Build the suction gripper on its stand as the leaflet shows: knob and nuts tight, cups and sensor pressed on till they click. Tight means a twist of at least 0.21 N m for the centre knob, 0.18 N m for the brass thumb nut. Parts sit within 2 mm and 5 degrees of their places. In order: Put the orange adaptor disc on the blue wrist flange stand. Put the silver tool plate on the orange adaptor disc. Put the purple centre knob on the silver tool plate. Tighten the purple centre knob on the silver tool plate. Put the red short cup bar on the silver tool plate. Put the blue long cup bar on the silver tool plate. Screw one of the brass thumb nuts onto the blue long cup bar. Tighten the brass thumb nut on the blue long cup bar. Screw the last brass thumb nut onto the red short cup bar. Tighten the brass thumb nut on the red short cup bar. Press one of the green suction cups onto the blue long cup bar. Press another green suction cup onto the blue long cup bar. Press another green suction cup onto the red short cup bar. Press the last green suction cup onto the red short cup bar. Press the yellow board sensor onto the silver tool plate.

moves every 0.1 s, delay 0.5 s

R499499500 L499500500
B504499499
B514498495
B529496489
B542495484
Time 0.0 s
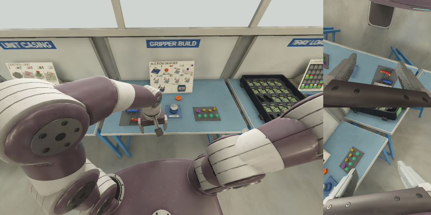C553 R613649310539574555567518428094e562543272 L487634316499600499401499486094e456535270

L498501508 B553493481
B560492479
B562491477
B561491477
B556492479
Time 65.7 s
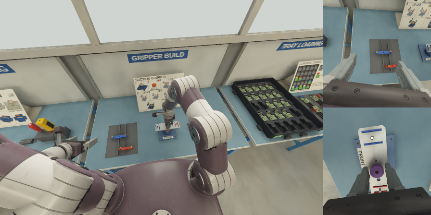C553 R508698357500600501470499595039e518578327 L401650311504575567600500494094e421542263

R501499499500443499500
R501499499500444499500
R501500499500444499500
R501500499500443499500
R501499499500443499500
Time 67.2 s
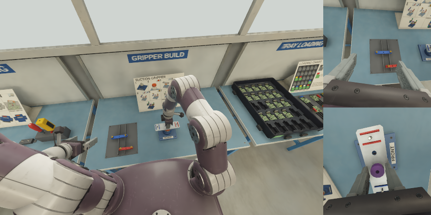C553 R509698357500600501524500403039e518578327 L401650311504575567600500494094e421542263

R501499499500447499500
R501499499500466500500
R501499499500487500500
hold
hold
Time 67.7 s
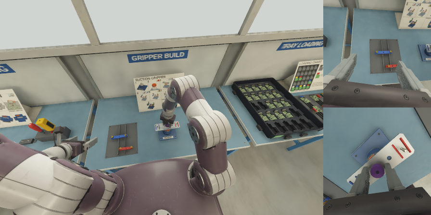C553 R508698357501600501595499470039e518578327 L401650311504575567600500494094e421542263

R501499499500502501461
R501499499500503501500
R500499499500503500500
R500499499500506500500
R500500499501524501500
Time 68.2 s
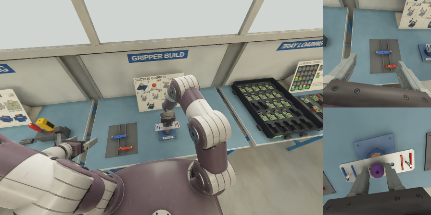C553 R508698357501600501599499510039e517578327 L401650311504575567600500494094e421542263

R500500499501544501500
R500500499500555501500
R500500499500557501500
R500500499500557502500
R500500499500557502500
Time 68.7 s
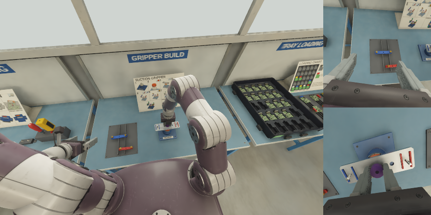C553 R508698357501600501600499501030e517578327 L401650311504575567600500494094e421542263

R500500499500557502500
R500499499500556501500
R500499499500556501500
R500499499500557501500
R500499499501557501500
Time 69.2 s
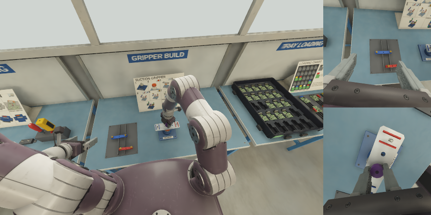C553 R508698357501600501557500418030e517578327 L401650311504575567600500494094e421542263

R500499499501556502500
R500499500501556502500
R500499500501557501500
R500499499501557501500
R500499499501556502500
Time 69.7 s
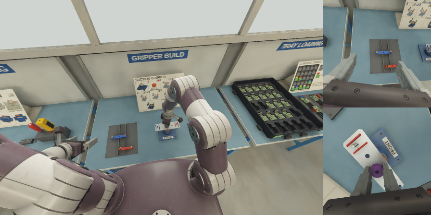C553 R508698357501600501459501409029e517578327 L401650311504575567600500494094e421542263

R500499499501556502500
R500500499501557502500
R500500499500557502500
R500500499500557502500
R500500499501557502500
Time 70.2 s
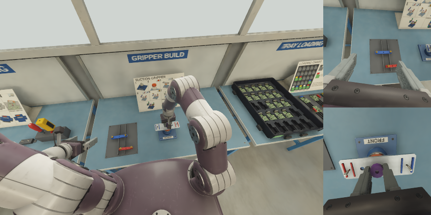C553 R508698357501600501401501487029e517578327 L401650311504575567600500494094e421542263

R500500499501556502500
R500500500501556502500
R500500500501557502500
R500500500502557502500
R500500500502556502500
